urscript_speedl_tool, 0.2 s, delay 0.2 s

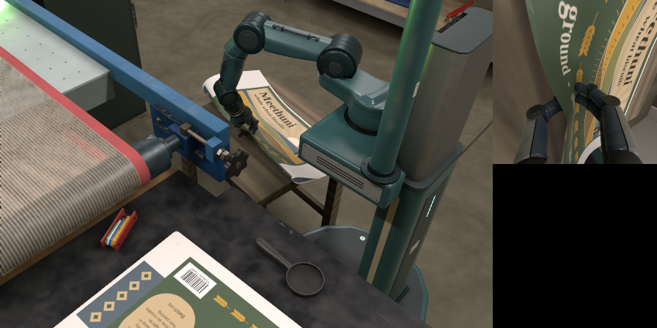R 21 1057 1271, 33 90 27, 71 -43 57, 0, tips 0 -7 119, 10 6 121, -10 5 121. Camera 1701, 1 69 72, 100 -1 0

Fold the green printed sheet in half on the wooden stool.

speedl(in_tool([0.000, -0.002, -0.002, 0.02, -0.01, 0.00]), a=5)
rq_move(255)
set_thumb([0.000, 0.000, 0.000])
set_index([0.000, 0.000, 0.000])
set_middle([0.000, 0.000, 0.000])
